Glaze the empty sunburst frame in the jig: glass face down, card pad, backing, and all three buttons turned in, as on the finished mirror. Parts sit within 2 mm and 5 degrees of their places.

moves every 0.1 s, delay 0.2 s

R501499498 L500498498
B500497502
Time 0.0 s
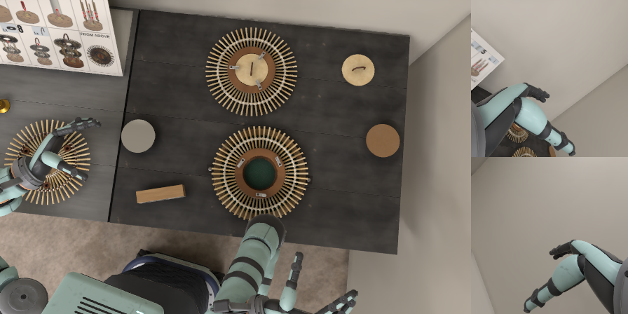C582 R533673225552483583575463445080t513490603i518589604m503589605e515749237 L430690277598483489488496401081t513510603i518411604m503411605e325739249

B500488508
R502499498 B501477517
L506498497 B502466525
B502457532
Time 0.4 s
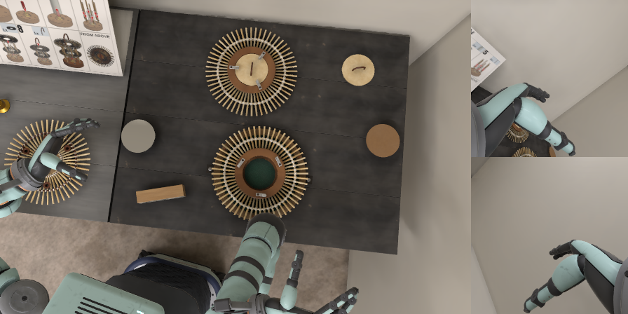C582 R534673226551483584576462447080t513490603i518589604m503589605e516749237 L430690277598482491490496401081t513510603i518411604m503411605e326739247

B503449537
B504443542
B504439545
B504436546
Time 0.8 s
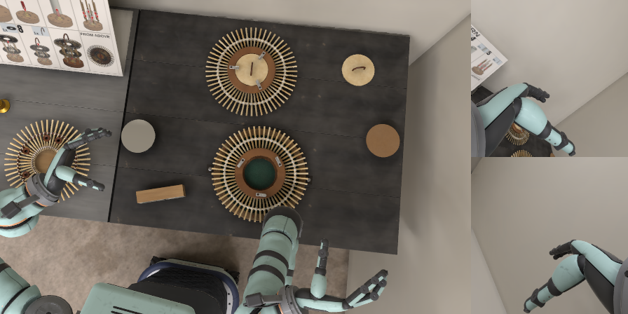C582 R546673232542483589581463455080t513490603i518589604m503589605e525749242 L437690272598483501500496400081t513510603i518411604m503411605e335739234

B504436546
B504439545
B504443542
B503450537
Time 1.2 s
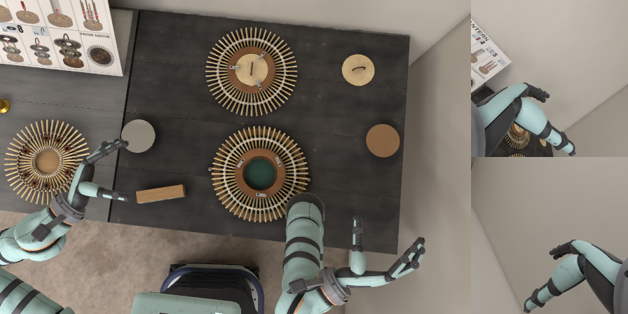C582 R562673245527483595587463468080t513490603i518589604m503589605e541749252 L449690267597483517516496401081t513510603i518411604m503411605e355739211

B502458531
B501467524
B501478516
B500489507
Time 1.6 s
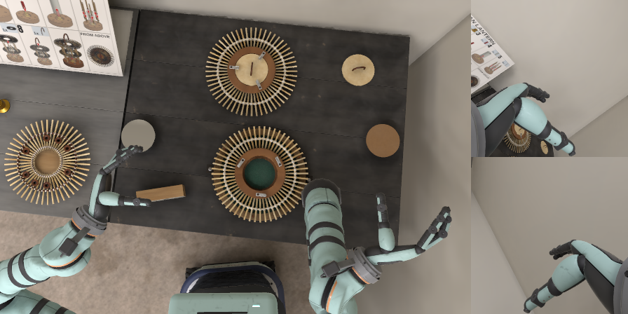C582 R570673254518483597590463477080t513490603i518589604m503589605e547749258 L455690265595483526525496403081t513510603i518411604m503411605e366739201

hold
hold
hold
hold
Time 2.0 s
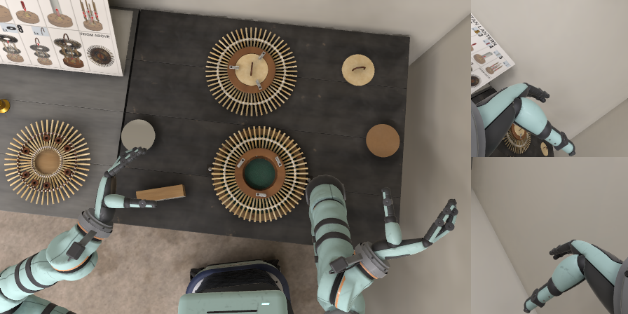C582 R571673255516483597590463478080t513490603i518589604m503589605e550749260 L456690265595483528527496404081t513510603i518411604m503411605e370739198

hold
hold
hold
L504498500505500501500t500499500i500501500m500501500
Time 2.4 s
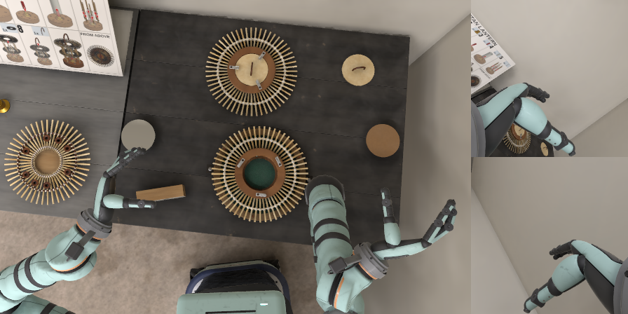C582 R571673255516483597590463478080t513490603i518589604m503589605e550749260 L456690265595483527527496404081t513510603i518411604m503411605e370739198

L508497501511501503500t500494501i500506501m500507500
L513496502520502507500t500489501i500511501m500512500
L518497503528503510500t500485501i500514501m500512500
L520499502532504512500t500487500i500512500m500512500
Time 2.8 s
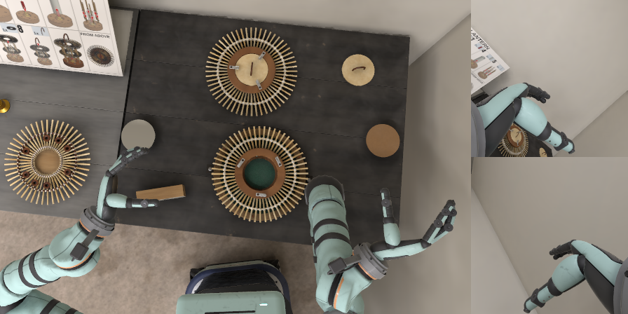C582 R571673255516483597590462478080t513490603i518589604m503589605e550749260 L458690265595483524526509404079t513507604i518415605m503415605e371742201

L521502500533504513500t500489500i500511500m500512500
L521506498533505515500t500488500i500511500m500512500
L520509498532505517500t500488500i500512500m500512500
L518513497531505517500t500495500i500502500m500501500
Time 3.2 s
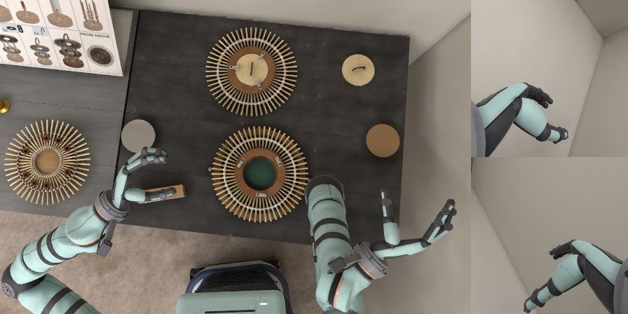C582 R571673255516483597590463478080t513490603i518589604m503589605e550749260 L467691266599493513514557419049t513491605i518431606m503430605e376750210

L517517497531506518500t501483496i500510497m500506498
L516520497530507520500t500498500i500503500m500504500e503470504
L515523497528507522500t500494499i500507499m500504500e505476506
L513526497528507523500t502482494i499514496m500508498e507480508
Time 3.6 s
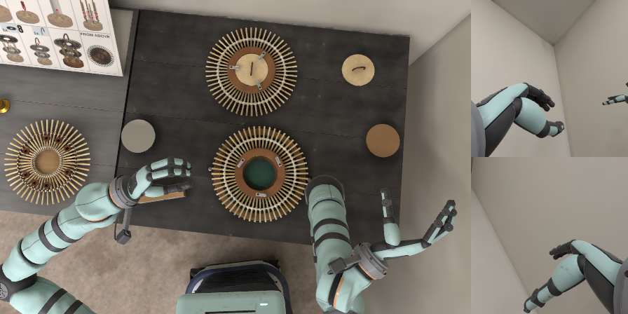C582 R571673255516483597590463478080t513490603i518589604m503589605e550749260 L475699265598516507488589456025t513477603i518441604m503438604e376739210

L510528498527507523500t500499500i500501500m500501500e508480508
L508530499526508524500t499507502i500495502e509482509
L506531500526508525500
L503533502525508526500
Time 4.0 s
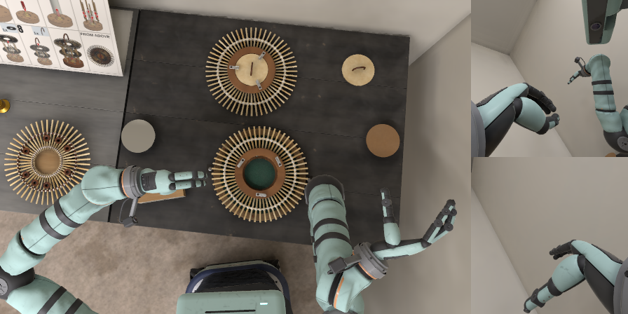C582 R571673255516483597590463478080t513490603i518589604m503589605e550749260 L480712265589545510455589498011t514470602i517448604m503443604e379730213

L500534503523509527500i500498500
L496535504522509528500
L493534505522508529500
L490534506521508530500
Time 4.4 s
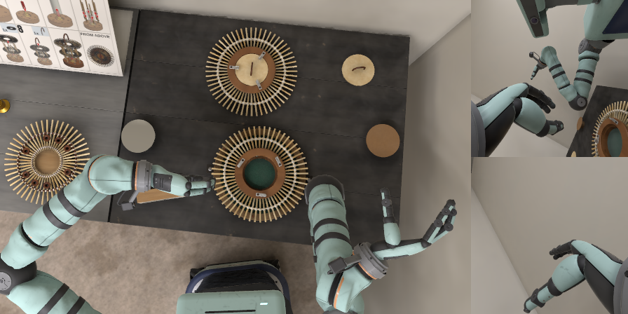C582 R571673255516483597590463478080t513490603i518589604m503589605e550749260 L479731267564573523425553539026t512480605i518441606m503441605e384722218

L487533508519508531500
L483531509518508532500
L480528510517507532500
L476525510516506532500
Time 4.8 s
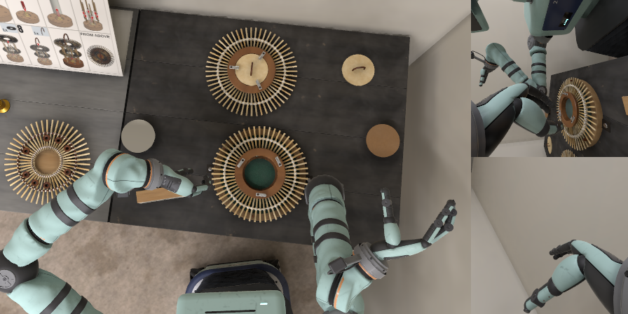C582 R571673255516483597590463478080t513490603i518589604m503589605e550749260 L473746271535585539418508556027t512480605i518441606m503441605e387716219

L474523510515506534500
L472520510514505535500e517477503
L470516510514503534500e518478503
L469510509513501533500
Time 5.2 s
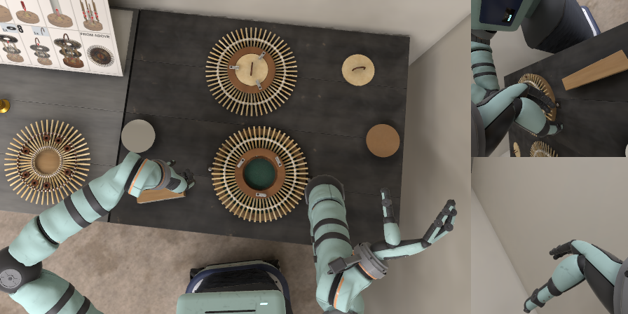C582 R571673255516483597590463478080t513490603i518589604m503589605e550749260 L461758277497582557433456560027t512480605i518441606m503441605e392709220

L470506508511500531500
L478503505508499524500
L487500502505499515500
L494500500502499507500
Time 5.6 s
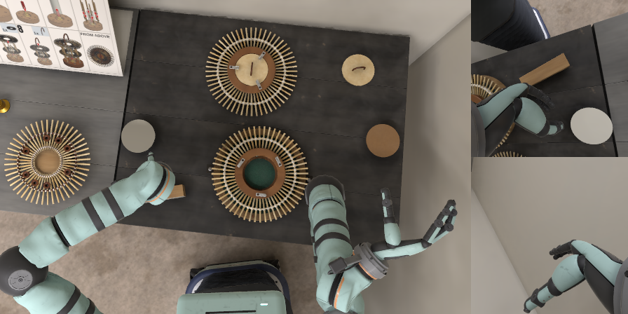C582 R571673255516483597590463478080t513490603i518589604m503589605e550749260 L445762282462559572467419549027t512480605i518441606m503441605e400699221

hold
L500499499500500501500
hold
hold
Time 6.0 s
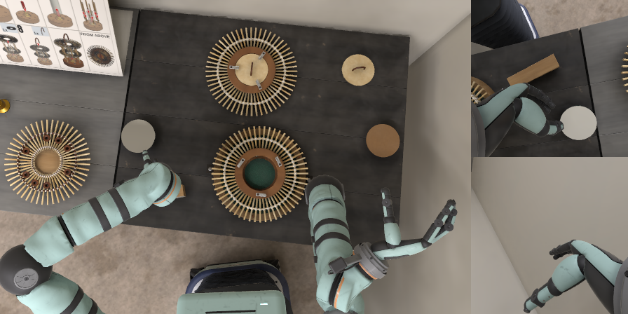C582 R571673255516483597590463478080t513490603i518589604m503589605e550749260 L443762282458555572472416547027t512480605i518441606m503441605e402698222

hold
hold
L501498498
L501497497
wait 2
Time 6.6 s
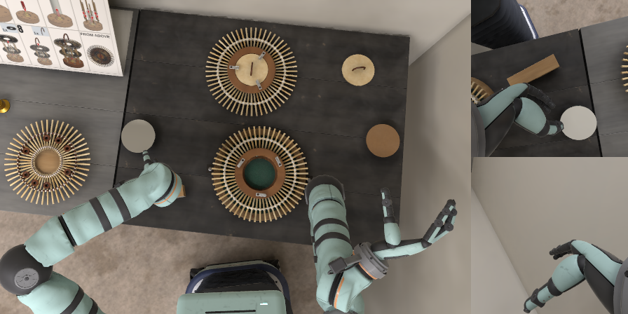C582 R571673255516483597590463478080t513490603i518589604m503589605e550749260 L443762282458555572473416547027t512480605i518441606m503441605e402698222

hold
L498508502
L496518506
L493524509
L491526511501500499500
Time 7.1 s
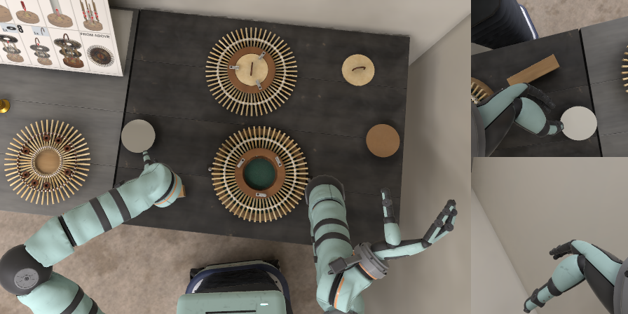C582 R571673255516483597590463478080t513490603i518589604m503589605e550749260 L443765283458555572473416547027t512480605i518441606m503441605e402700223

L491518514
L491507515
L492500512
L494498509
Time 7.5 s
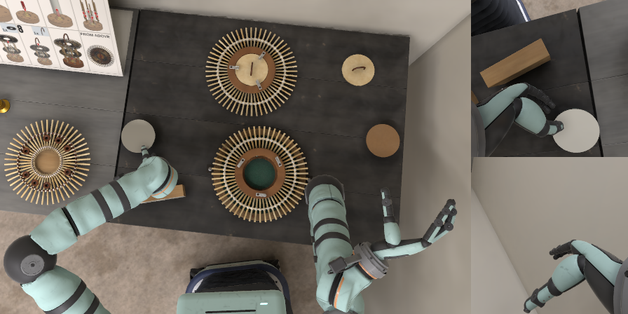C582 R571673256516483597590463478080t513490603i518589604m503589605e550749260 L439774288458555572472416547027t512480605i518441606m503441605e401704226

L496498505
hold
hold
L501498499
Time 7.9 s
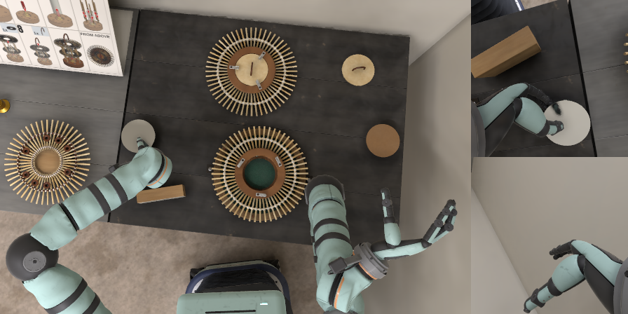C582 R571673255516483597590463478080t513490603i518589604m503589605e550749260 L436774293458555573472416547027t512480605i518441606m503441605e401706226

Lt500495500i500504500m500502501
Lt500493500i500506500m500504501
Li500506500m500505500
Lt500494500i500506500m500506500
Lt500494500i500506500m500506500
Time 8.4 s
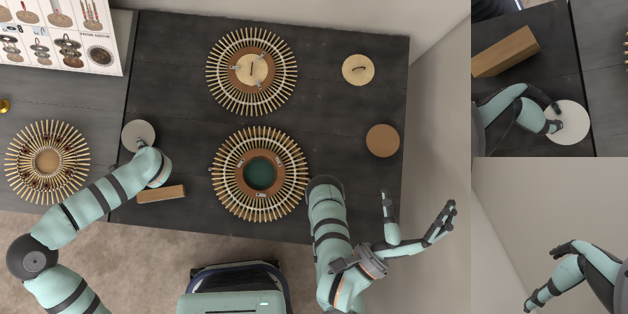C582 R571673255516483597590463478080t513490603i518589604m503589605e550749260 L436774293458554573472416547021t512477605i518444606m503443606e401706226

Lt500494500i500506500m500506500
Lt500494500i500507500m500506500
Lt500494499i500507499m500506499
L500498499i500506499m500506499
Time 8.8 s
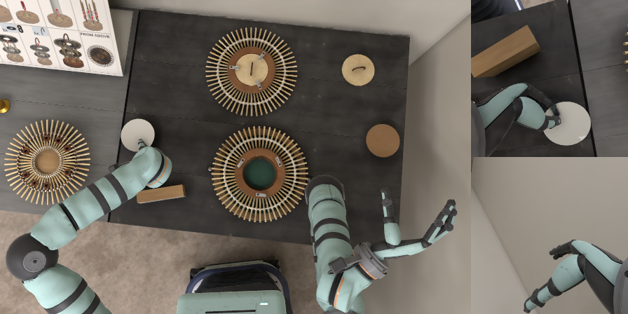C582 R571673255516483597590463478080t513490603i518589604m503589605e550749260 L436774293458554573472416547007t512470605i518451606m503450606e401706226

L500492499t501494498i500504498m500501499
L500484499t501489496i499506497m500502498
L501474498t502484494i499508497m500503498
L502466496i499508497
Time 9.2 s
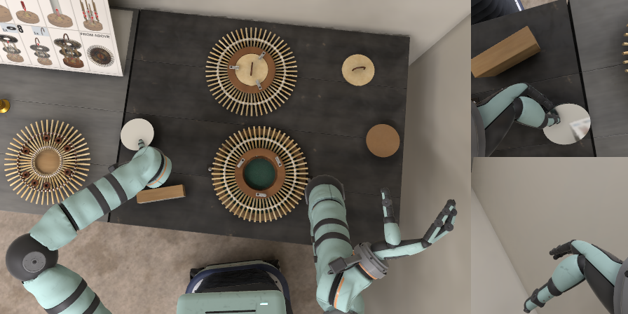C582 R571673255516483597590463478080t513490603i518589604m503589605e550749260 L436772293458554573472416547000t512468605i518455606m503454606e401705225

L502466496e505485494
L501472497i500509496
L501483498
hold
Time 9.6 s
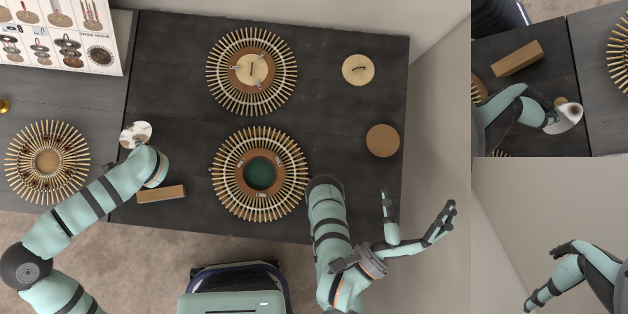C582 R571673255516483597590463478080t513490603i518589604m503589605e550749260 L437761292458554573472416547000t512466604i517455605m503454605e401699223

hold
hold
hold
L506495495500501496500
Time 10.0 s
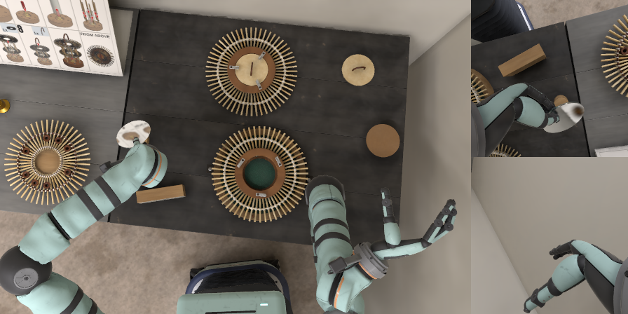C582 R571673256516483597590463478080t513490603i518589604m503589605e550749260 L437757292458554573472416547000t513466605i518456605m503454605e401698222

L514492491499503489500
L525488486498504480500
L534485482497504472500
L539484480495502467500
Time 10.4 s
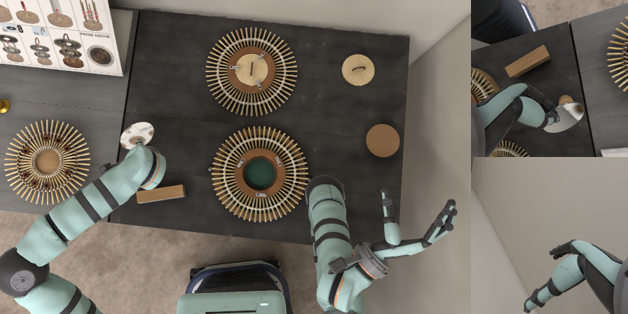C582 R571673255516483597590463478080t513490603i518589604m503589605e550749260 L440756290464558573466419548000t513466605i518456605m503454605e400698220

L541484480494500465500
L541485481493497464500
L540487482491495464500e489519500
L538489483489494466500
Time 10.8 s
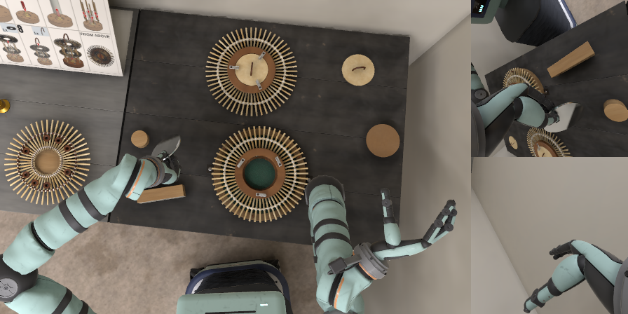C582 R571673255516483597590463478080t513490603i518589604m503589605e550749260 L460749281501573568431451553000t512466605i519456605m503454605e390706217

L537490485488492467500
L535491487487490467500
L533493488486489467500
L531496490486487468500
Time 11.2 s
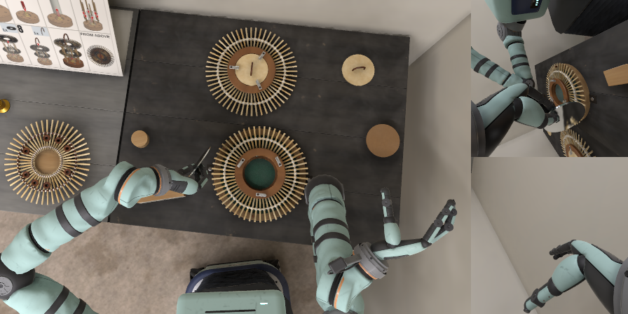C582 R571673255516483597590463478080t513490603i518589604m503589605e550749260 L476745274528576559413493549000t512466605i519456605m503454605e387712217

L529498492485486470500i498508497m501505497
L527500494484486471500
L526502496483485472500
L524505498483484473500
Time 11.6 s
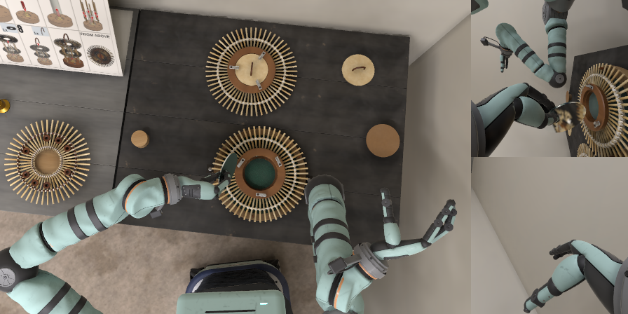C582 R571673255516483597590463478080t513490603i518589604m503589605e550749260 L490743270551569551414544528000t512466605i518456605m503454605e385721219

L522508499483484474500m500503498
L519511500482483475500
L516513502483483478500
L511511502488487484500
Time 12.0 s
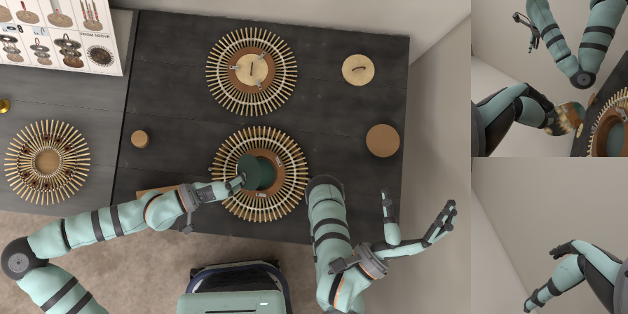C582 R571673255516483597590463478080t513490603i518589604m503589605e550749260 L502746270567556548441580488000t512466604i517455605m504454605e391729227

L507508501493491490500
L503503500496495495500
hold
hold
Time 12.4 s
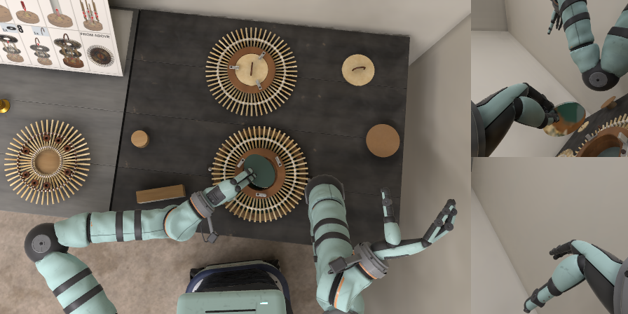C582 R571673256516483597590463478080t513490603i518589604m503589605e550749260 L506750271569550551462586467000t512466604i517455606m504454605e394737231

hold
L502506499502501499500
L504514500504501498500
L505518501504501498500
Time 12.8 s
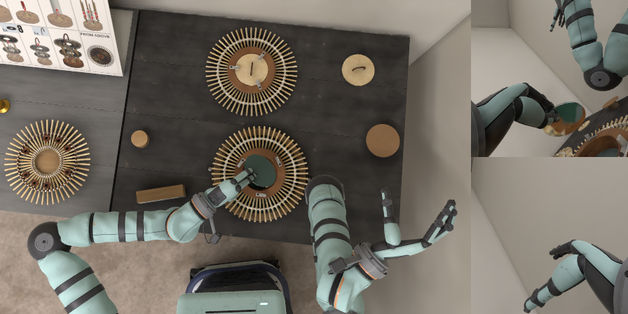C582 R571673255516483597590463478080t513490603i518589604m503589605e550749260 L506751271569550552463586465000t512466604i517455606m504454605e395738231

L504519501504502498500e504525500
L503516500
L502512499500500500500
L501509499498500503500
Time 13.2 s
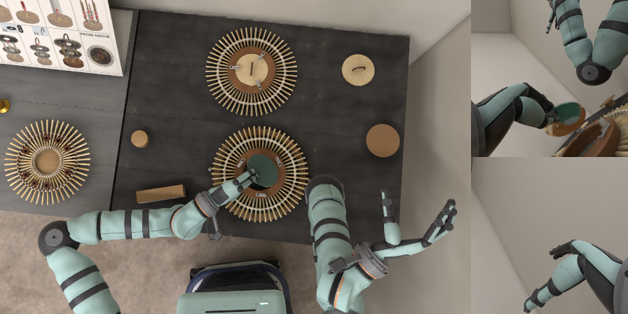C582 R571673256516483597590463478080t513490603i518589604m503589605e550749260 L508759272572545553465589471000t512466604i517455606m504454605e396749232

L500508499496500506500
L499507498493500510500
L499506498491500513500
L500505499490500513500
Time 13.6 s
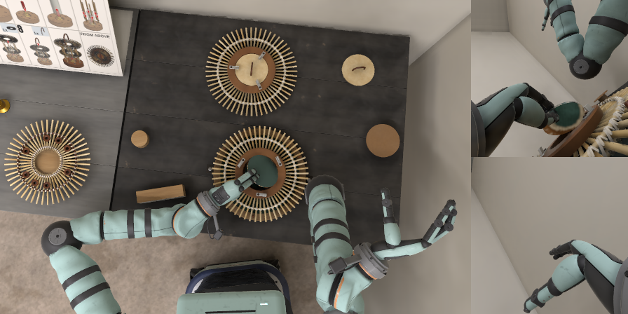C582 R571673255516483597590463478080t513490603i518589604m503589605e550749260 L508764272569552551460586468000t512466604i517455606m504454604e397747232

L501503499492500511500m500502500
L501501499495500507500
hold
hold
